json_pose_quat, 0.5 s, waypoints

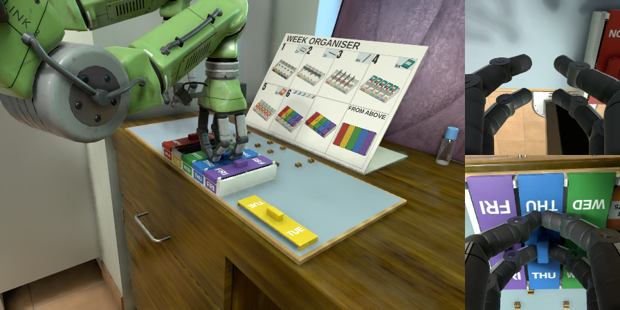R 430 -56 58, 1 -1 -100, 1 100 -1, 0, tips 18 -6 145, 18 5 145, -18 12 146, -18 -12 146. L 459 171 115, 0 0 -100, 0 -100 0, 19, tips 18 18 147, 18 -18 147, -18 -18 147, -18 18 147. Base. Camera 81 -541 309, 57 73 -39, 80 -60 4
{"right": {"position": [0.430, -0.056, 0.058], "rotation": [0.005, 0.005, 1.000, -0.004], "gripper": 0.000, "thumb": [0.018, -0.006, 0.145], "index": [0.018, 0.005, 0.145], "middle": [-0.018, 0.012, 0.146], "ring": [-0.018, -0.012, 0.146]}, "left": {"position": [0.459, 0.171, 0.115], "rotation": [0.002, 1.000, 0.000, 0.000], "gripper": 0.019, "thumb": [0.018, 0.018, 0.147], "index": [0.018, -0.018, 0.147], "middle": [-0.018, -0.018, 0.147], "ring": [-0.018, 0.018, 0.147]}, "base": [0.000, 0.000, 0.000]}

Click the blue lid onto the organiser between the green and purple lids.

{"right": {"position": [0.429, -0.057, 0.061], "rotation": [-0.002, 0.005, 1.000, -0.005], "thumb": [0.018, 0.010, 0.138], "index": [0.018, -0.017, 0.133], "middle": [-0.018, -0.014, 0.133], "ring": [-0.018, 0.015, 0.133]}, "left": {"position": [0.461, 0.171, 0.114], "rotation": [0.002, 1.000, 0.000, -0.001], "gripper": 0.020}}
